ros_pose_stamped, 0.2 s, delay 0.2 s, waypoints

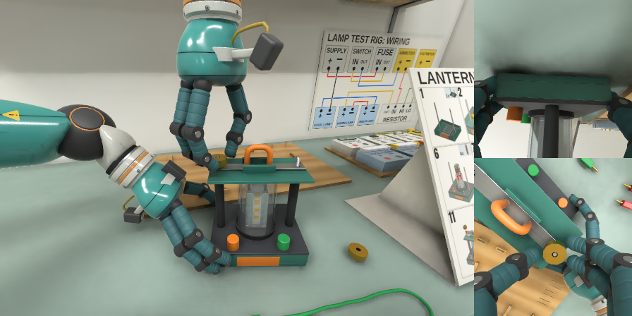R 435 -68 978, 0 0 -100, -55 84 0, 28, tips 0 -23 145, 12 22 147, -12 22 146. L 436 -63 844, -19 -69 -69, 96 -27 0, 103, tips 0 60 146, 12 -60 147, -12 -60 147. Base. Head -16 24. Camera 197 -25 1077, 88 -25 -41, -27 -96 0
right_pose: {position: {x: 0.4350, y: -0.0676, z: 0.9785}, orientation: {x: 0.286, y: -0.958, z: 0.000, w: 0.001}}
right_gripper: {position: 0.0284}
right_thumb: {thumb_x: 0.0000, thumb_y: -0.0233, thumb_z: 0.1451}
right_index: {index_x: 0.0115, index_y: 0.0223, index_z: 0.1466}
right_middle: {middle_x: -0.0115, middle_y: 0.0222, middle_z: 0.1464}
left_pose: {position: {x: 0.4356, y: -0.0628, z: 0.8440}, orientation: {x: 0.733, y: 0.557, z: -0.311, w: 0.238}}
left_gripper: {position: 0.1033}
left_thumb: {thumb_x: 0.0000, thumb_y: 0.0604, thumb_z: 0.1459}
left_index: {index_x: 0.0115, index_y: -0.0601, index_z: 0.1472}
left_middle: {middle_x: -0.0115, middle_y: -0.0601, middle_z: 0.1472}
base: {forward: 0.0000, left: 0.0000, turn_left: 0.000}
head: {pan: -0.278, tilt: 0.419}

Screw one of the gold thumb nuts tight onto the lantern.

right_pose: {position: {x: 0.4351, y: -0.0671, z: 0.9778}, orientation: {x: 0.524, y: -0.852, z: 0.000, w: 0.001}}
right_gripper: {position: 0.0286}
right_thumb: {thumb_x: 0.0000, thumb_y: -0.0230, thumb_z: 0.1452}
right_index: {index_x: 0.0115, index_y: 0.0215, index_z: 0.1465}
right_middle: {middle_x: -0.0115, middle_y: 0.0216, middle_z: 0.1462}
left_pose: {position: {x: 0.4364, y: -0.0628, z: 0.8436}, orientation: {x: 0.735, y: 0.556, z: -0.311, w: 0.234}}
left_gripper: {position: 0.0888}
left_thumb: {thumb_x: 0.0000, thumb_y: 0.0234, thumb_z: 0.1449}
left_index: {index_x: 0.0115, index_y: -0.0280, index_z: 0.1471}
left_middle: {middle_x: -0.0115, middle_y: -0.0280, middle_z: 0.1471}
head: {pan: -0.277, tilt: 0.418}
